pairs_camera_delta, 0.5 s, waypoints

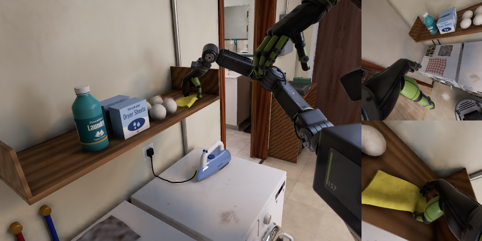R 57 -122 1184, 13 89 43, -79 -17 59, 53, tips 15 14 124, 23 84 124, 6 80 125, -10 40 66, -22 40 60. L 236 -122 578, 8 92 38, 99 -12 8, 96, tips 15 12 123, 21 -106 124, 4 -106 125, -13 -107 122, -28 -104 102. Camera 1644, -8 -92 -38

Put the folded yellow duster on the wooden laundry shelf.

R: position x=+6 y=-39 z=-38 rotation rx=+1.9 ry=-2.9 rz=+6.1 grip=-3 thumb thumb_x=+0 thumb_y=+0 thumb_z=+0 index index_x=+0 index_y=-5 index_z=+1 middle middle_x=+0 middle_y=+1 middle_z=+0 ring ring_x=+0 ring_y=+0 ring_z=+0 little little_x=+0 little_y=-1 little_z=+0 | L: position x=+0 y=+0 z=+0 rotation rx=-0.1 ry=+0.0 rz=+0.1
